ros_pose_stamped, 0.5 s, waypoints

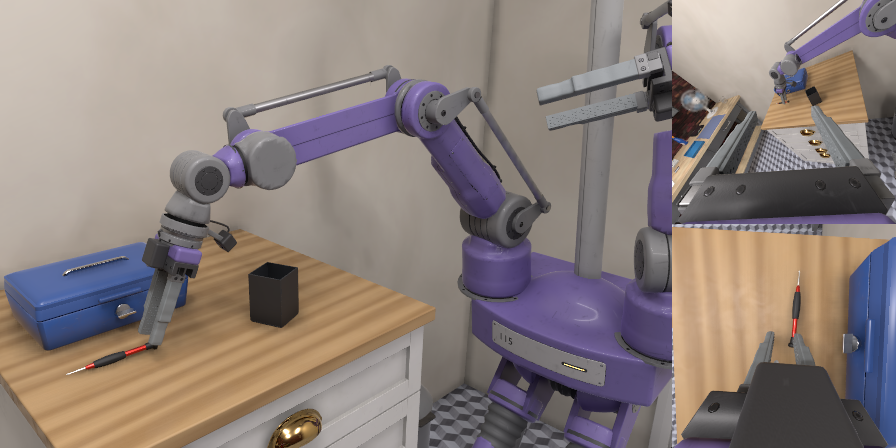R 679 -286 41, 38 -5 -92, -8 -100 2, 28. L 360 134 375, 43 -84 -31, -86 -28 -43, 80. Camera 1019 468 458, -65 -69 -31, -73 69 0
right_pose: {position: {x: 0.6790, y: -0.2856, z: 0.0405}, orientation: {x: 0.980, y: -0.036, z: 0.193, w: 0.019}}
right_gripper: {position: 0.0280}
left_pose: {position: {x: 0.3595, y: 0.1344, z: 0.3752}, orientation: {x: 0.574, y: -0.572, z: 0.558, w: 0.180}}
left_gripper: {position: 0.0800}

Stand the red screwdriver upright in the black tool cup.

right_pose: {position: {x: 0.6835, y: -0.3033, z: 0.0380}, orientation: {x: 0.980, y: -0.033, z: 0.194, w: 0.027}}
left_pose: {position: {x: 0.3596, y: 0.1345, z: 0.3752}, orientation: {x: 0.574, y: -0.572, z: 0.558, w: 0.180}}
